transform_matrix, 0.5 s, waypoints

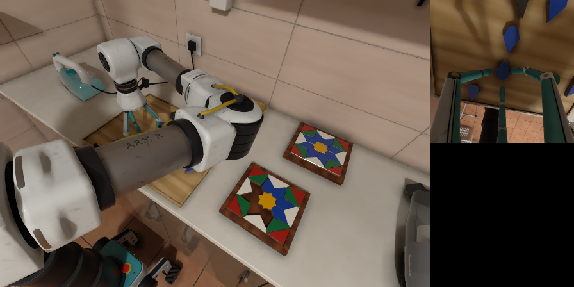R 435 29 43, 0 0 -100, -29 -96 0, 50, tips 0 -31 199, 27 16 200, -27 16 200. Base. Camera 144 -430 598, 56 31 -76, 54 -84 5
matrix: 0.958 -0.288 -0.001 0.435 -0.288 -0.958 0.001 0.029 -0.001 0.000 -1.000 0.043; gripper: 0.050; thumb: 0.000 -0.031 0.199; index: 0.027 0.016 0.200; middle: -0.027 0.016 0.200
base: 0.000 0.000 0.000

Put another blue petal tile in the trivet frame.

matrix: 0.955 -0.297 0.001 0.436 -0.297 -0.955 -0.002 0.028 0.001 0.001 -1.000 0.021; gripper: 0.041; thumb: 0.000 -0.026 0.199; index: 0.022 0.013 0.200; middle: -0.023 0.013 0.200
